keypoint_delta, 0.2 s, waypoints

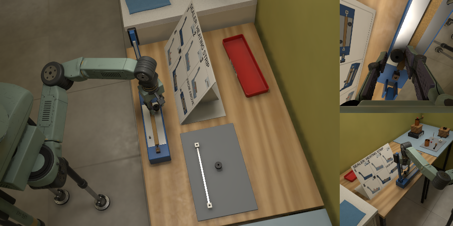R -204 1261 765, 0 100 0, -85 0 -53, 38. Base. Camera 1351, -10 86 50, 99 12 0

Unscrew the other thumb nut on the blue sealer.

R499500499509500477492500525
